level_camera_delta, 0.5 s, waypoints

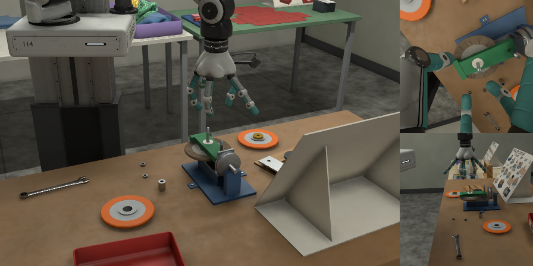R 43 486 1134, 1 100 0, -82 1 -57, 66, tips 0 -41 147, 113 -37 129, 24 33 147, -24 33 147, -112 -36 130. Camera 664, 0 45 89, 100 -1 0

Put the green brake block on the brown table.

R478534475500511501496t500503500i500500500m499499500r501499500l499499499
